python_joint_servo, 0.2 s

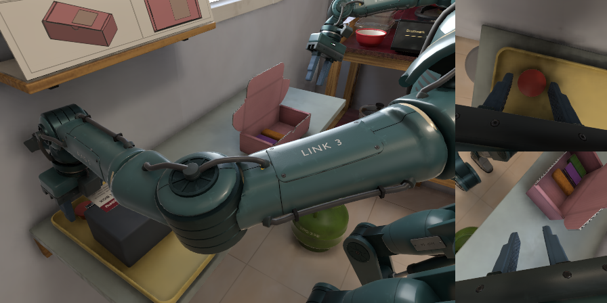R joints 103 62 -112 102 -56 63 -124, 448 -215 120, -3 53 -85, 47 76 46, 36. L joints 67 53 -65 58 73 -74 9, 588 482 33, 24 3 -97, 12 -99 0, 54. Torso joints 326. Base. Camera 68 621 475, 54 -61 -58, -76 -65 -2
right.servo_j([1.804, 1.075, -1.950, 1.774, -0.984, 1.091, -2.165])
right.gripper.move(0.036)
left.servo_j([1.172, 0.927, -1.139, 1.004, 1.280, -1.291, 0.152])
left.gripper.move(0.054)
torso.move(0.326)
base.move(0.000, 0.000, 0.000)

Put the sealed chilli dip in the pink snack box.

left.servo_j([1.194, 0.875, -1.147, 0.910, 1.286, -1.337, 0.109])
